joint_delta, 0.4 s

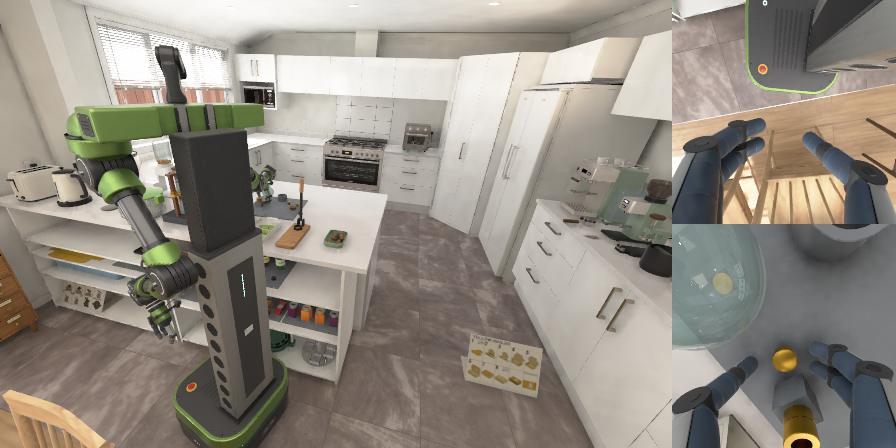R joints 61 44 47 35 -70 117, 459 -780 932, 0 0 -100, -100 7 0, 55, tips 0 -37 145, 12 35 147, -12 35 146. L joints -4 -51 116 3 -105 4, 36 218 761, 0 0 -100, -100 0 0, 40, tips 0 29 145, 12 -28 146, -12 -28 146. Torso joints 687. Base. Camera -915 584 1675, 44 -78 -44, -86 -51 4

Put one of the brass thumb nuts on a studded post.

R500501497501502498488t500507500i500493500m500494500 L499500500500500501501t500500500i500501500m500501500 B500500500
